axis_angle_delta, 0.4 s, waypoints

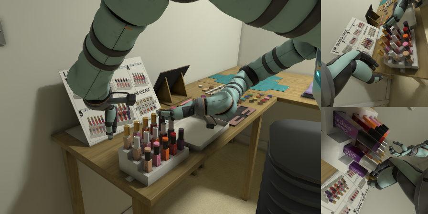R 519 -42 144, 93 -31 -20, 32 95 4, 12, tips 12 27 104, 17 51 105, 3 52 105. L 567 194 173, 0 0 -100, -46 89 0, 21, tips 13 -22 104, 18 -56 105, 4 -56 105. Base. Camera 224 652 466, 37 -85 -37, -92 -40 0

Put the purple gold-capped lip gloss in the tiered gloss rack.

right position: -0.1 0.0 -0.2; gripper: 0.0; thumb: 0.1 0.9 -0.2; index: 0.0 -0.7 -0.2; middle: 0.0 -0.3 -0.1
left position: 0.0 0.0 0.0; gripper: 2.2; thumb: 0.0 0.0 0.0; index: 0.0 0.0 0.0; middle: 0.0 0.0 0.0
